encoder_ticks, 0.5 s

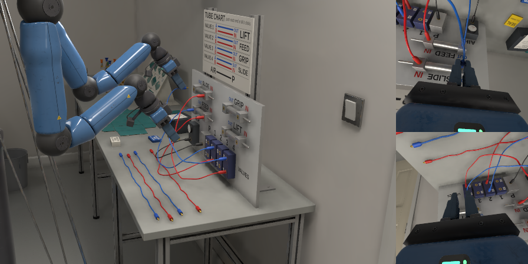R joints -26 -5 122 -14 -84 23, 482 -78 226, 57 1 -82, -1 100 1, 19. L joints 10 20 108 6 -93 -8, 632 294 315, 57 1 -82, 0 100 1, 10. Torso joints 820. Base. Camera 29 -1515 734, 34 89 -31, 94 -35 2
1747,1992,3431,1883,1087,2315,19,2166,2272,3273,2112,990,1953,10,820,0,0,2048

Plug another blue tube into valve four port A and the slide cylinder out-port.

1740,1972,3452,1879,1083,2321,19,2161,2300,3212,2109,1025,1954,0,820,0,0,2048
